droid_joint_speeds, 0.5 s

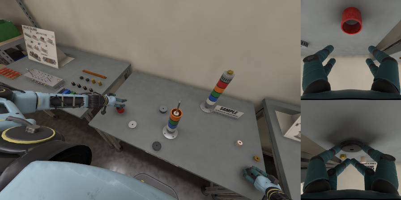R joints 37 79 -98 99 -38 -25 37, 411 -426 26, 70 0 -72, 1 100 0, 49, tips 18 -31 131, 19 35 131, -19 5 131, -19 -7 130. L joints 39 85 -82 103 13 -14 -17, 478 430 110, 69 -7 -72, 9 100 0, 80, tips 18 48 131, 19 -48 131, -19 -48 131, -19 48 131. Torso joints 760. Base. Camera 121 32 715, 57 26 -78, 41 -91 0

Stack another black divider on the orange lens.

[0.14, 0.05, 0.00, 0.11, 0.35, 0.02, -0.34, 0.69, 0.000, 0.000, 0.000, 0.000, 0.000, 0.000, 0.000, 0.000, 0.000, 0.000, 0.000, 0.000, 0.00, 0.00, 0.00, 0.00, -0.01, 0.00, 0.01, 0.28, 0.000, 0.000, 0.000, 0.000, 0.000, 0.000, 0.000, 0.000, 0.000, 0.000, 0.000, 0.000, 0.000, 0.000, 0.000, 0.000]
